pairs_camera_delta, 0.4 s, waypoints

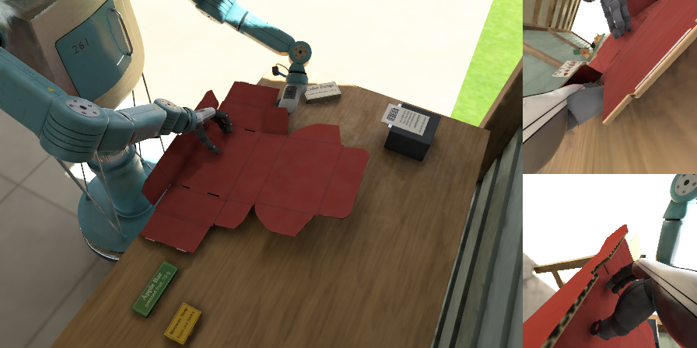R -114 -98 1161, 49 61 62, 33 -79 52, 62, tips 11 7 124, 21 83 126, 5 85 125. L 87 -130 1245, 16 80 59, 39 -59 70, 45, tips 63 -85 74, 27 -140 100, 4 -150 106. Base. Camera 1689, 0 -58 -81

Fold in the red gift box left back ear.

R: position x=+2 y=+8 z=+7 rotation rx=+0.6 ry=-0.1 rz=+0.5 grip=-16 thumb thumb_x=+4 thumb_y=+14 thumb_z=+0 index index_x=+0 index_y=-8 index_z=+0 middle middle_x=+0 middle_y=-4 middle_z=+0 | L: position x=+18 y=+10 z=-17 rotation rx=-4.9 ry=+10.1 rz=+0.0 grip=+2 thumb thumb_x=-6 thumb_y=+3 thumb_z=+5 index index_x=+0 index_y=-3 index_z=-4 middle middle_x=+0 middle_y=+0 middle_z=-1 | base forward=+0 left=+0 turn_left=+0.0
